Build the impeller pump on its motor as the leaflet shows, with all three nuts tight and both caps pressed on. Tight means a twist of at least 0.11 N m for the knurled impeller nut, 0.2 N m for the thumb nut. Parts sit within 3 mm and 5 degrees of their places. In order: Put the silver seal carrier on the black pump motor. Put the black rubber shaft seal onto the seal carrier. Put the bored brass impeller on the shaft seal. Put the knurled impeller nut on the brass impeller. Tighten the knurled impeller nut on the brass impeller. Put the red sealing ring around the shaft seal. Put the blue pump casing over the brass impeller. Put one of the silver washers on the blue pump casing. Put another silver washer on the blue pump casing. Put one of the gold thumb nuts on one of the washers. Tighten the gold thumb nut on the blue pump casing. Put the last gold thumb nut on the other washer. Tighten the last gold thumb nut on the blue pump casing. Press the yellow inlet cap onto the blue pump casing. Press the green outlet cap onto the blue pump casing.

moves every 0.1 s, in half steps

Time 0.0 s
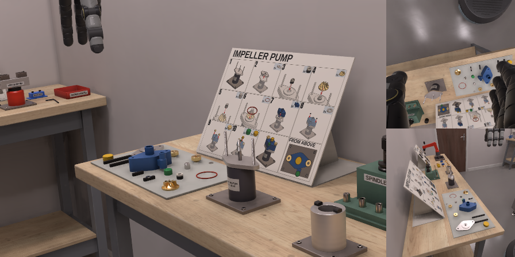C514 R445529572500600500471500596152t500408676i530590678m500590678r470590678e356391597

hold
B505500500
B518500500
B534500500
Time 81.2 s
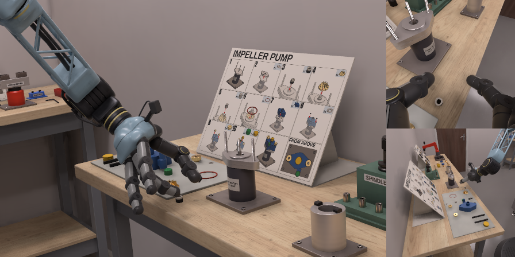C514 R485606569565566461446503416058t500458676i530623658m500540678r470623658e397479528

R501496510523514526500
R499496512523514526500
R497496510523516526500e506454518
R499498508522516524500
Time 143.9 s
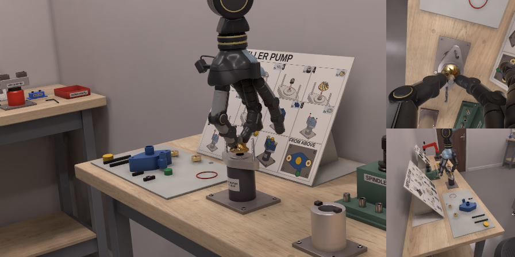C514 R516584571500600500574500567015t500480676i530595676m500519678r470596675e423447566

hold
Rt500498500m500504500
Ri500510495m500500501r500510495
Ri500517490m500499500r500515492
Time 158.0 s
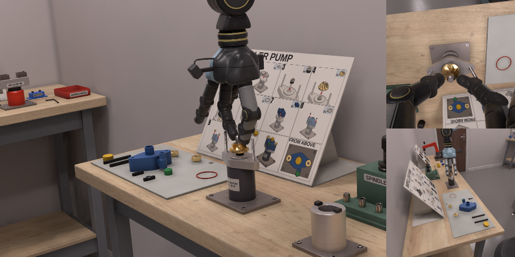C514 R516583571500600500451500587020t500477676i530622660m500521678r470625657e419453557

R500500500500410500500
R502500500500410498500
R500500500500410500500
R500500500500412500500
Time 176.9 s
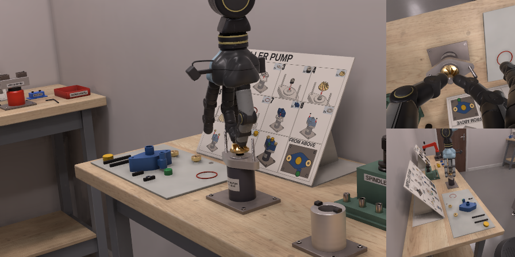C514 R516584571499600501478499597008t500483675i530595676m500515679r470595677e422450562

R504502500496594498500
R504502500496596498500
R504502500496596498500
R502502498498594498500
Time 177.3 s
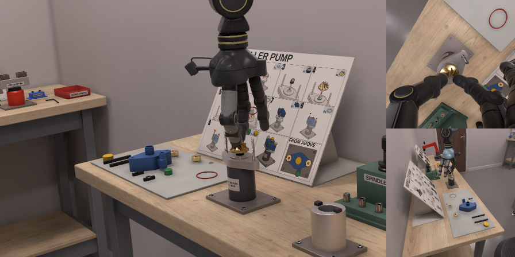C514 R516584571500600501546499589008t500483675i530595676m500515678r470595677e424445570

R502504498498578500500e508490521
R502504498496556500500e504500504
R502504498496530500500
hold
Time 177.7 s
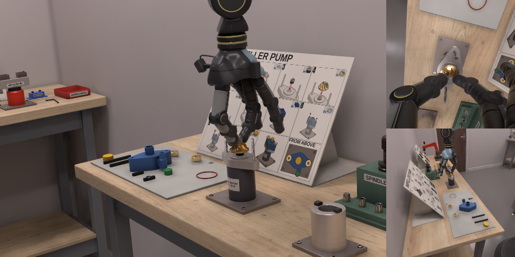C514 R516584571501600501574499567008t500483675i530595676m500515678r470595677e425444571

hold
R502504498498508502500
R502502498498518502500
R502502498498526502500
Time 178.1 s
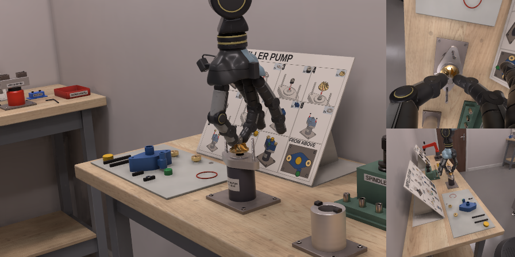C514 R516584571500600501580499560008t500483675i530595676m500515678r470595677e425444572

R500502498496532500500
R500502498496534500500
R502502498498536502500
R502502498498536502500
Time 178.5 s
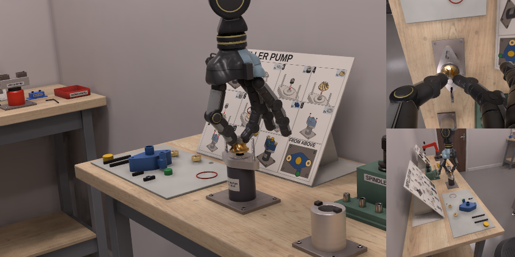C514 R516584571501600501593499538008t500483675i530595676m500515678r470595677e426442575

R500502498498534502500
R500502498498526502500
R500502498498516502500
R500502498498508502500
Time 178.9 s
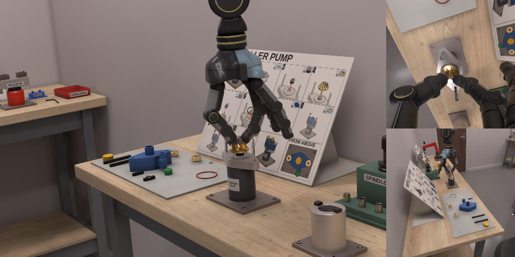C514 R516584571501600500598499522008t500483675i530595676m500515678r470595677e427441578

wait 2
Rt500517493m500470485
Rt500506498m500489496
Rt500499500m500501500
hold
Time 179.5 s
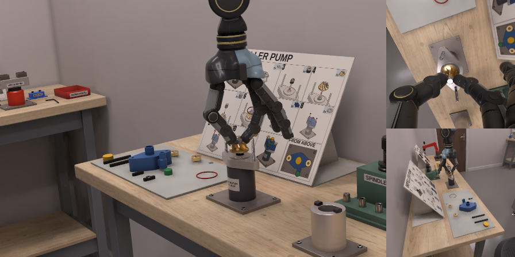C514 R516584571501600500598499521010t500482676i530595676m500515679r470595677e427441578

Rt500499500m500501500
Rm500501500
Rt500497500m500503500
Rt500495499m500505500
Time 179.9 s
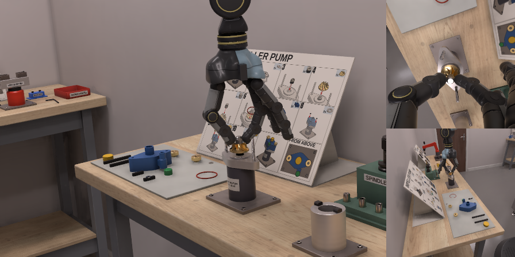C514 R516584571500600500598500521014t500480676i530595676m500517678r470595677e427441578

Rm500505500
Rt500499500m500505500
Ri500505497m500502500r500505497
Ri500516492m500500499r500517491
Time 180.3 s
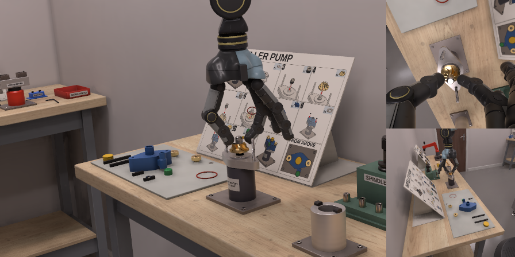C514 R516584571500600500598500521021t500477676i530597675m500522678r470597675e428441578

Ri500517491m500499500r500522486
Ri500519488m500499500r500518488
Ri500514489r500513490
R500500500500498500500i500511491r500509493
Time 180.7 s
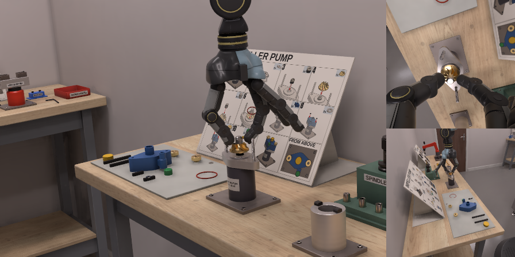C514 R516584571500600500598500522020t500478676i530619661m500521678r470620661e428441578

R500498500500486500500
R500496500500470500500
R500496500500450500500i500502499r500502499
R498498500500434500500
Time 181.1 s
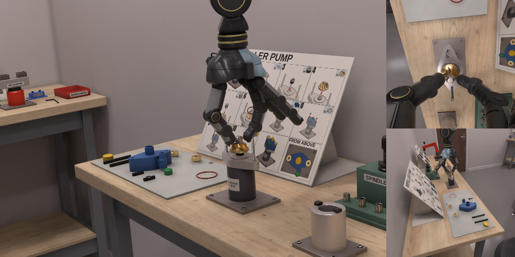C514 R517584571500600500588500547020t500478676i530625657m500521678r470625657e427442576

R498498500500418500500t500499500
R500496500500408500500
R500498500500406500500r500501499
R500498502500406500500
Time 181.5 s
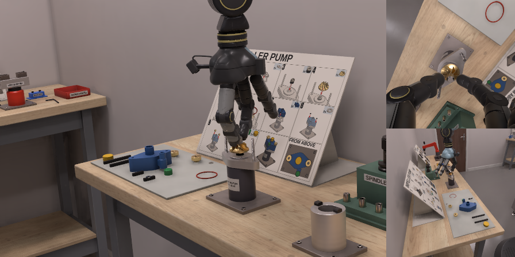C514 R516583571500600500540500592021t500477676i530625657m500521678r470624658e423445568

R500498500500406500500
R500500500500408500500
R500502500500408500500
R500500500500408500500
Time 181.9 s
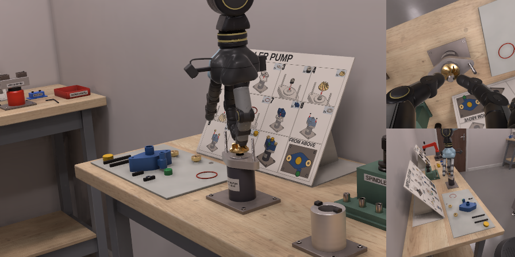C514 R516583571500600500473500596021t500477676i530625657m500521678r470623658e421450561

R500500500500408500500
R500500500500408500500
R500500500500410500500
R500500500500412500500e487530469
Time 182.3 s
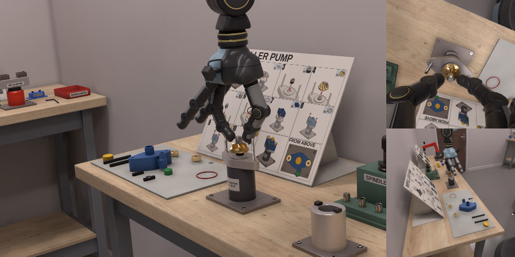C514 R517583571500600500419500558021t500477676i530625657m500521678r470623658e418455555

R500500500500412500500e484540463
R500502500500412500500
R500500500500412500500
R500498502500412500500
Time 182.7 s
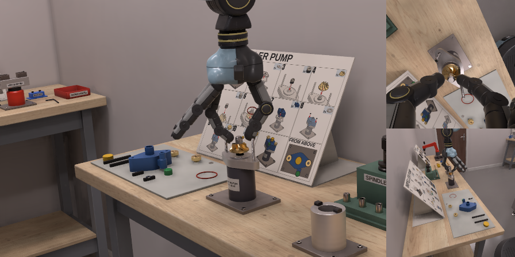C514 R517583571500600500400500497021t500477676i530625657m500521678r470623658e416462548

R498500502500414500500
R500502500500414500500
R500502500500414500500
R500500502500416500500
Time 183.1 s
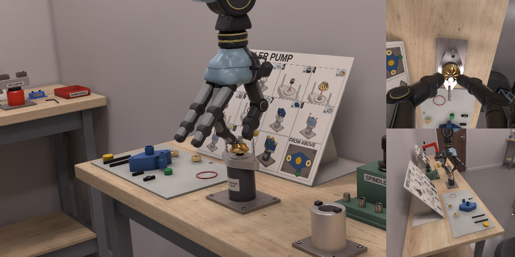C514 R517583571500600500422500438021t500477676i530625657m500521678r470623658e414467545

R500498500500416500500
R500500500500414500500
R500502500502414500500
R500500500502416500500
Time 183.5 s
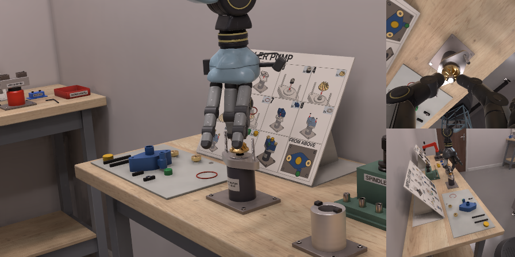C514 R517583571500600500473500404021t500477676i530625657m500521678r470623658e413472542

R500498500500416500500
R500498500500416500500
R498500500500414500500
R498500500500414500500
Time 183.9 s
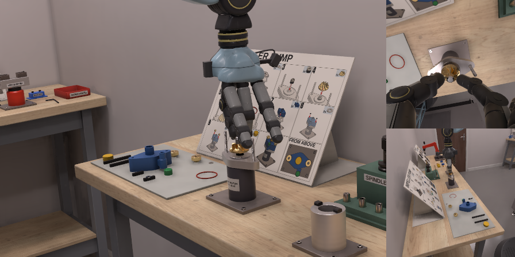C514 R516583571500600500535500406021t500477676i530625657m500521678r470623658e412476540

R500500500500414500500
R500500502500416500500
R500500500500416500500
R500500500500416500500e495524490
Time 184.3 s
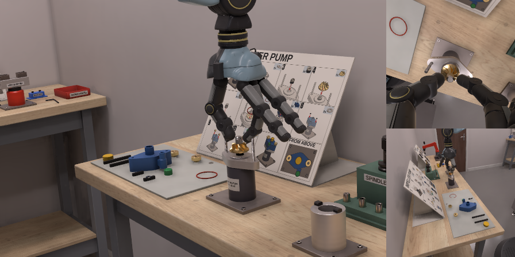C514 R517583571500600500583500445021t500477676i530625657m500521678r470623658e411480538

R500500500500420500500
R498504498500430500500e495532488
R498504500500444500500
R498504500500456500500
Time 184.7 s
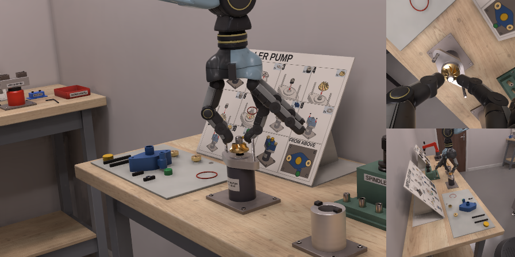C514 R516584571500600500599500490021t500477676i530625657m500521678r470623658e410485536

R500502502500468500500
R500504502500478500500
R500502500500488500500
hold
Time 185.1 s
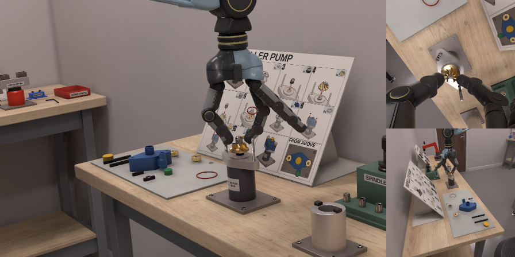C514 R516584571500600500600500504021t500477676i530625657m500521678r470623658e410486536

hold
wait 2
Rt500503500m500496500
Rt500505500m500495500
R500500500m500495500
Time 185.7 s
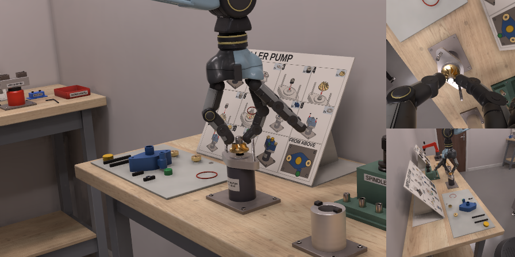C514 R516584571500600500600500504014t500480676i530625657m500517678r470623658e410486536

Rt500504500m500495500
Rt500504500m500495500
Rt500501500m500497499
Rt500509496i500497503m500484493r500499501
Rt500518492i500493506m500471485r500495504
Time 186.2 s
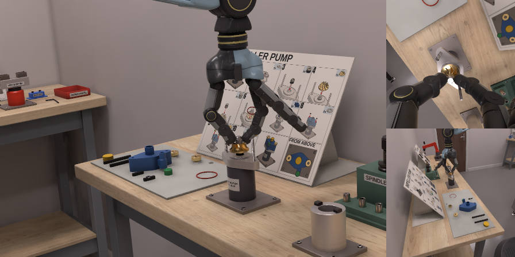C514 R516584571500600500600500504011t500482676i530624658m500516679r470623659e410486536

Rt500523488i500493506m500463479r500492507
Rt500522489i500492506r500492507
Rt500523489i500492506m500463479r500492506
Ri500492506r500493505
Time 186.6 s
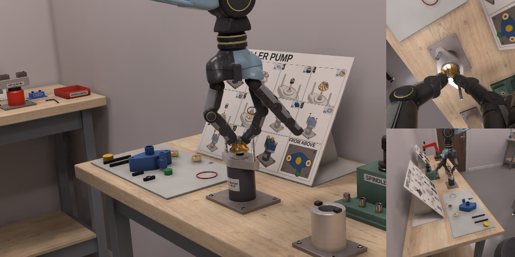C514 R516584570501600500600499504009t500484675i530614665m500516678r470613667e409486535

Ri500492505r500495503
Ri500492505m500462479
hold
R500500502500512502500i500493504
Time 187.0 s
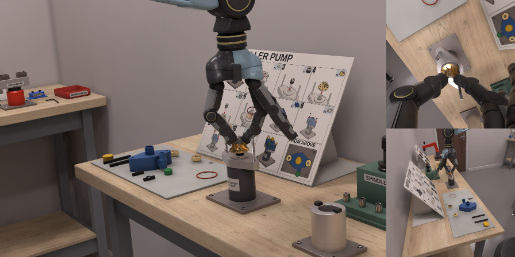C514 R516584570501600500600499504009t500484675i530605671m500516678r470603673e409486535

R500500504500530502500
R500500504500552502500e507500505
R500500504500568502500i500497501
R500500504502576502500
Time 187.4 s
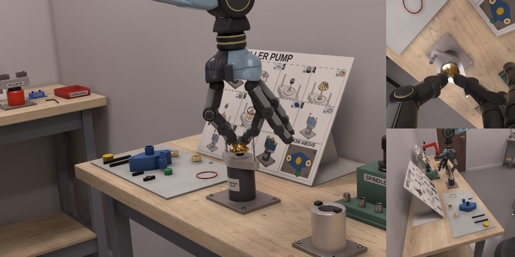C514 R516584570501600499596499471008t500484675i530599675m500515678r470602674e409485536

R502500504502580502500i500497501r500506496
R502500504502580502500i500496501
R502500504502580502500
R502502504502580502500
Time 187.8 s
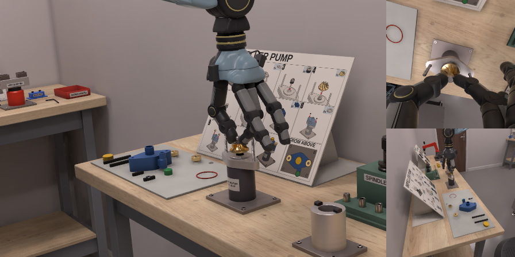C514 R516584570501600499564499423008t500483675i530595676m500515678r470603673e410482537

R504502504502580502500
R504502502502580502500e507492505
R504502502502580500500
R504502502502580500500
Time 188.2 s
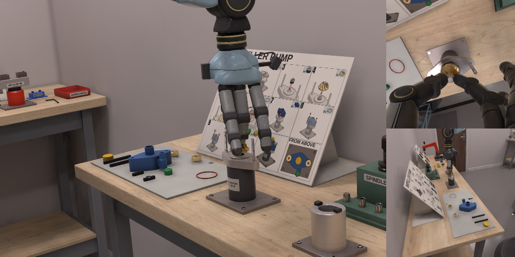C514 R516584571500600499511499401008t500483675i530594676m500515678r470603673e411478538

R504502502502580500500
R504502500502580500500
R506502499502580498500
R506502499504582498500
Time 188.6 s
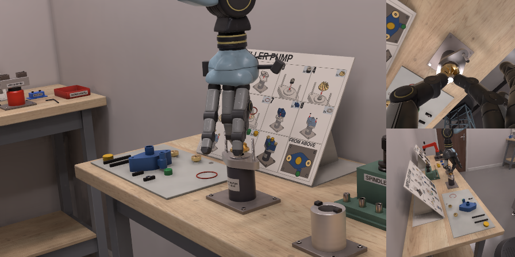C514 R516584571499600499455498411008t500483675i530594676m500515678r470603673e413474541

R504502500504582498500e500492504
R504502500502568498500
R506502497502548498500
R504502498502528498500
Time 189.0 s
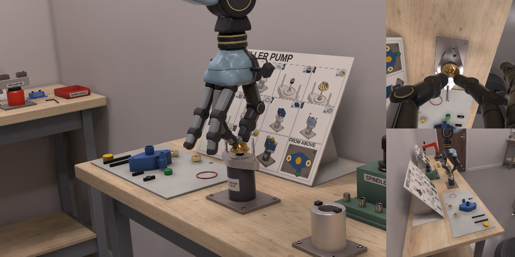C514 R516584571499600499419499442008t500484675i530594676m500515678r470603673e413472542

R504502498
R504502498502504498500
hold
hold
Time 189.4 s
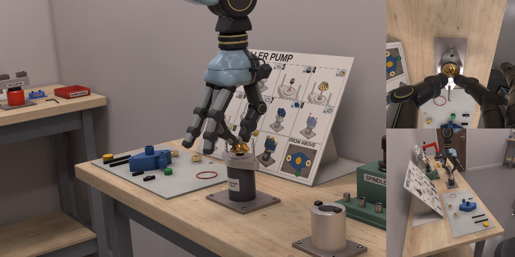C514 R516584571499600500416499446008t500484675i530594676m500515678r470603673e414472543

R504502498500512496500
R504502498500532496500
R504504498502554498500
R504502498502570498500
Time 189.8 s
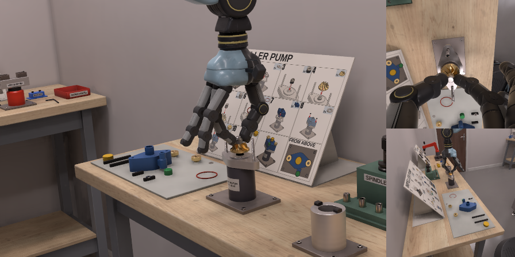C514 R516584571499600500406499465008t500484675i530594676m500515678r470603673e414470544

R502502498500580496500
R502502498500582496500
R502502498500582498500
R502502498500582498500e503484510
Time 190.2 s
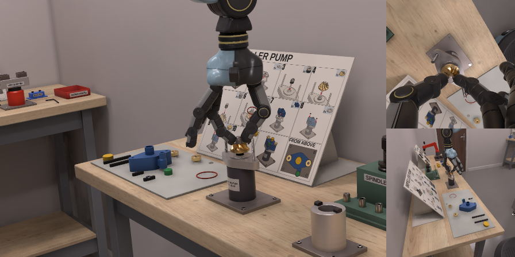C514 R516584571499600500402499522009t500483675i530594676m500516679r470603673e416465547

R502502500500582496500
R502504500500584496500t500522490m500462478
R502504498500584498500
R500502498500582498500
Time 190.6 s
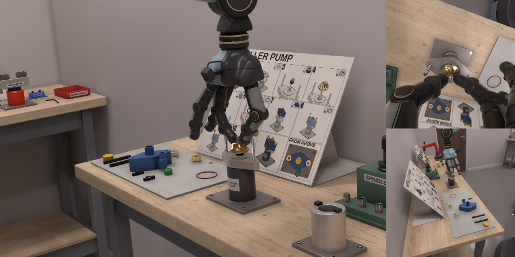C514 R516584571499600500432499573009t500484675i530594676m500516679r470603673e417462550

R500502500500582498500
R500502500498582498500
R498504498498582498500
R498504498498582498500
